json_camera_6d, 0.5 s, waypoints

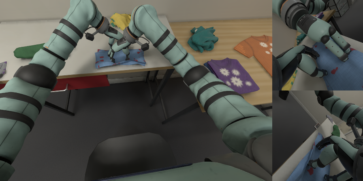R -78 -149 487, -6 44 90, -99 9 -11, 49, tips 13 9 104, 18 70 105, 3 71 105. L -87 -212 517, -2 44 90, -99 10 -7, 49, tips 13 -9 105, 18 -70 105, 3 -71 105. Base. Head -8 50. Camera 1244, 3 -44 -90
{"right": {"position": [-0.078, -0.149, 0.487], "rotation": [0.128, 0.893, -0.432, -0.990, 0.091, -0.107], "gripper": 0.049, "thumb": [0.013, 0.009, 0.104], "index": [0.018, 0.070, 0.105], "middle": [0.003, 0.071, 0.105]}, "left": {"position": [-0.087, -0.212, 0.517], "rotation": [0.124, 0.893, -0.433, -0.992, 0.104, -0.069], "gripper": 0.049, "thumb": [0.013, -0.009, 0.105], "index": [0.018, -0.070, 0.105], "middle": [0.003, -0.071, 0.105]}, "base": [0.000, 0.000, 0.000], "head": [-0.139, 0.872]}

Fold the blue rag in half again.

{"right": {"position": [-0.078, -0.145, 0.496], "rotation": [0.128, 0.893, -0.431, -0.990, 0.090, -0.107], "gripper": 0.050, "thumb": [0.013, 0.008, 0.104], "index": [0.018, 0.070, 0.105], "middle": [0.003, 0.071, 0.105]}, "left": {"position": [-0.087, -0.208, 0.526], "rotation": [0.125, 0.893, -0.433, -0.992, 0.105, -0.069], "gripper": 0.050, "thumb": [0.013, -0.008, 0.105], "index": [0.018, -0.071, 0.105], "middle": [0.003, -0.071, 0.105]}, "base": [-0.001, 0.000, 0.000], "head": [-0.139, 0.872]}
